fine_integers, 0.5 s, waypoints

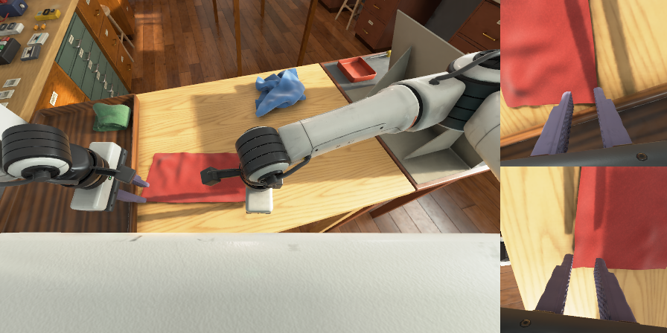R 327 -16 35, 18 0 -98, 98 -1 18, 30. L 330 289 36, 18 0 -98, -98 1 -18, 30. Base. Head 0 60. Camera 137 0 505, 50 0 -87, 0 -100 0
32656,-1647,3502,21354,21166,1893,3010,33040,28878,3551,-21200,21341,-1936,2994,0,0,0,14,10459

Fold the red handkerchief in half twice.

32486,-1646,5082,21753,21549,1148,3010,33169,28789,5054,-21617,21741,-1149,2994,2,-9,-2,14,10457
